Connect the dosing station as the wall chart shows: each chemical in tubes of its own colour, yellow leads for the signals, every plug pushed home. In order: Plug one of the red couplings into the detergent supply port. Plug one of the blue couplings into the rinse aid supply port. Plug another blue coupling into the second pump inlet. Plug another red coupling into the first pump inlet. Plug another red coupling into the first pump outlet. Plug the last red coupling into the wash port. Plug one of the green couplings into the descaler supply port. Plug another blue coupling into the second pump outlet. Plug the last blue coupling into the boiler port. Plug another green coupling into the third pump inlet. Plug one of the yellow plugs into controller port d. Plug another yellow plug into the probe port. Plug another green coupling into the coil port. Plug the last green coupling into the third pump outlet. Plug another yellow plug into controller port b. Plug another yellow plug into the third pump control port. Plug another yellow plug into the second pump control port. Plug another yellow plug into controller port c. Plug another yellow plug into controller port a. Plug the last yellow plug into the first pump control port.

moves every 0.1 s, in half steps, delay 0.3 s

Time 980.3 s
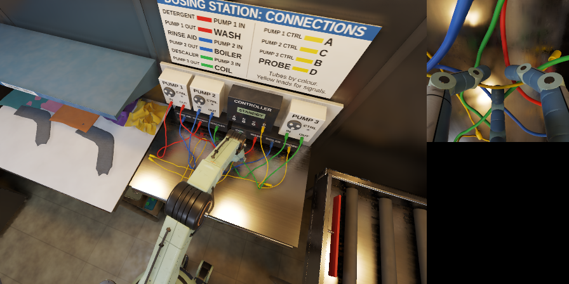C561 R523739356508599515583485554022t500481647i516509646m483509647e481640277

Rt500505500i496498500m505497500
Rt500505500i496498500m505497500
Rt500505500i496498500m505497500
Rt500505500i496498500m506497499
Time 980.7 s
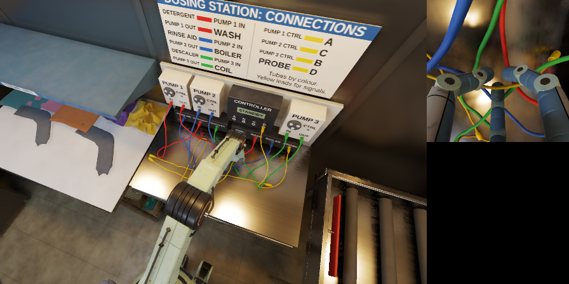C561 R523739356508599515583485554012t500486647i512507646m488507647e481640277

Rt500505500i496497500m506497499
Rt500506500i496497500m506497499
Rt500507499i495497500m506496499
Ri494496499
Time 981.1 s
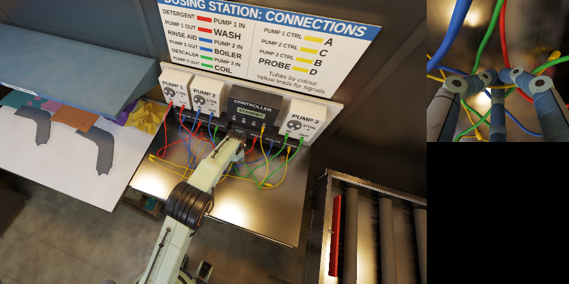C561 R523739356508599515583485554001t500492647i508505647m493504647e481640277

Rt500507498i493496498
Rt500508496i493496496m508494495
Rt500511494i489493493m513492492
Rt500511494i489493493
hold
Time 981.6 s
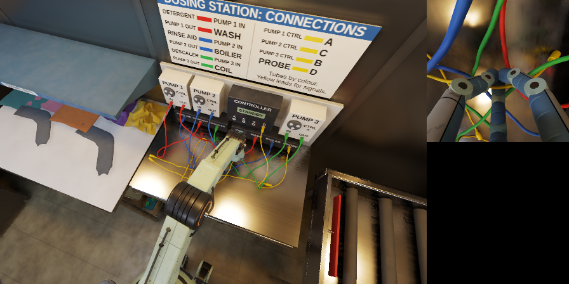C561 R523739356508599515583485554000t500494649i507505649m494504649e481640277

hold
R500492498
R502482498
R504472500
R504464502
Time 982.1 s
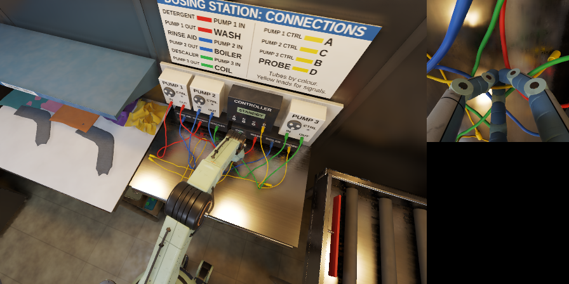C561 R523739356508599515583485554000t500495648i506504649m494504649e481640277

R504452500
R506438499
R503426494
R499418492
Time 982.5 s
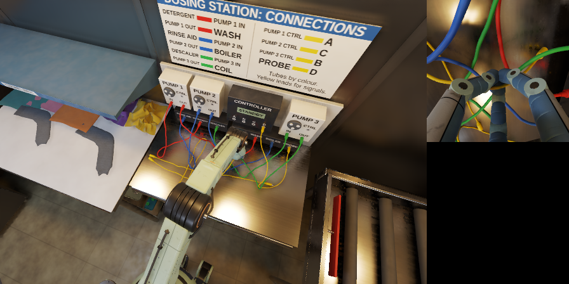C561 R524732356508599515583485554000t500495648i506504649m494504649e481638276

R493412485502494500500
R490412479502488498500
R486416473502486498500
R483418468502482496500
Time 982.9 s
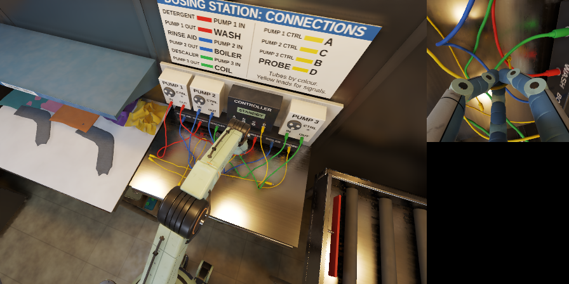C561 R524715355508598516582485555000t500495648i506504649m494504649e479633272

R481422466503476494500
R479424468501472492500
R482432470501468492500
R486444473501466492500
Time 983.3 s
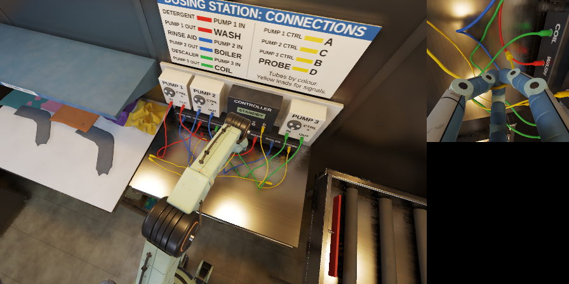C561 R521696349508598519574481564000t500495648i506504649m494504649e474624263

R488452475501464490500
R488460477501464490500
R486464479499464490500
R486466481499464490500
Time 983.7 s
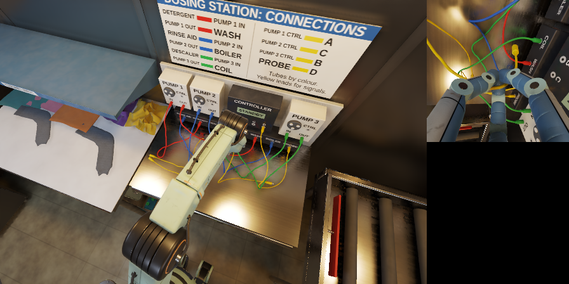C561 R517682342509597523555476580000t500495648i506504649m494504649e469616253

R485468485499464488500
R487470485499464488500
R485474487499464490500
R483476487497464490500
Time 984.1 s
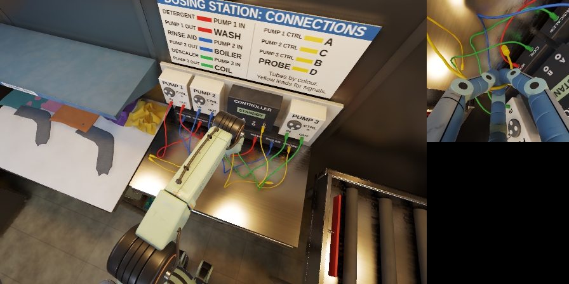C561 R514674338511596526528472592000t500495648i506504649m494504649e465612247

R481478488497464490500
R479480490497464490500
R479480490497464490500
R479480490497464490500
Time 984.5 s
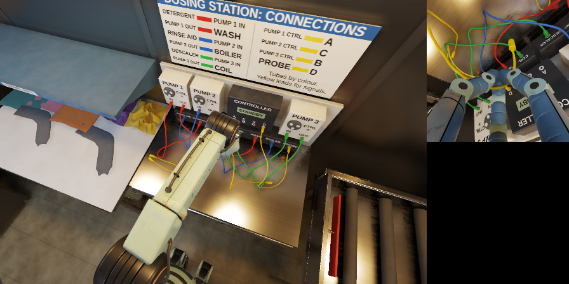C561 R511668335512595528499472596000t500495648i506505648m495504649e462609241

R481484492495464490500
R481486492495464490500
R480490494495464490500
R480490496495464490500
